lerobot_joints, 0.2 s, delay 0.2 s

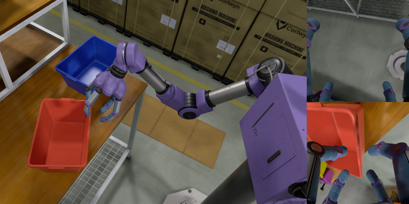R joints 37 3 99 84 -143 -68, 689 -172 188, 37 39 -84, -75 66 -2, 66, tips 0 -43 179, 43 0 179, 0 43 179, -43 0 179. L joints 45 114 143 -103 109 -50, 354 373 428, 46 17 -87, 47 -88 8, 195, tips 0 110 179, 110 0 179, 0 -110 179, -110 0 179. Camera 600 435 1075, -12 -61 -79, -99 -2 17
{"right_j1.pos": 37.0, "right_j2.pos": 3.1, "right_j3.pos": 98.8, "right_j4.pos": 84.0, "right_j5.pos": -142.9, "right_j6.pos": -68.4, "right_grip.pos": 34, "right_thumb_x.pos": 0.0, "right_thumb_y.pos": -42.8, "right_thumb_z.pos": 178.8, "right_index_x.pos": 42.9, "right_index_y.pos": 0.0, "right_index_z.pos": 179.0, "right_middle_x.pos": 0.0, "right_middle_y.pos": 42.8, "right_middle_z.pos": 179.0, "right_ring_x.pos": -42.9, "right_ring_y.pos": 0.0, "right_ring_z.pos": 179.0, "left_j1.pos": 44.6, "left_j2.pos": 113.9, "left_j3.pos": 142.7, "left_j4.pos": -103.4, "left_j5.pos": 108.9, "left_j6.pos": -50.1, "left_grip.pos": 100, "left_thumb_x.pos": 0.0, "left_thumb_y.pos": 109.8, "left_thumb_z.pos": 178.8, "left_index_x.pos": 109.9, "left_index_y.pos": 0.0, "left_index_z.pos": 178.8, "left_middle_x.pos": 0.0, "left_middle_y.pos": -109.9, "left_middle_z.pos": 178.8, "left_ring_x.pos": -109.9, "left_ring_y.pos": 0.0, "left_ring_z.pos": 178.8}

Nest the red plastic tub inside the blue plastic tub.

{"right_j1.pos": 36.1, "right_j2.pos": 1.7, "right_j3.pos": 97.1, "right_j4.pos": 78.8, "right_j5.pos": -138.4, "right_j6.pos": -73.2, "right_grip.pos": 29, "right_thumb_x.pos": 0.0, "right_thumb_y.pos": -37.8, "right_thumb_z.pos": 178.8, "right_index_x.pos": 37.9, "right_index_y.pos": 0.0, "right_index_z.pos": 179.0, "right_middle_x.pos": 0.0, "right_middle_y.pos": 37.8, "right_middle_z.pos": 179.0, "right_ring_x.pos": -37.9, "right_ring_y.pos": 0.0, "right_ring_z.pos": 179.0, "left_j1.pos": 44.7, "left_j2.pos": 113.8, "left_j3.pos": 142.7, "left_j4.pos": -103.5, "left_j5.pos": 109.0, "left_j6.pos": -50.1, "left_grip.pos": 100, "left_thumb_x.pos": 0.0, "left_thumb_y.pos": 109.8, "left_thumb_z.pos": 178.8, "left_index_x.pos": 109.9, "left_index_y.pos": 0.0, "left_index_z.pos": 178.8, "left_middle_x.pos": 0.0, "left_middle_y.pos": -109.9, "left_middle_z.pos": 178.8, "left_ring_x.pos": -109.9, "left_ring_y.pos": 0.0, "left_ring_z.pos": 178.8}
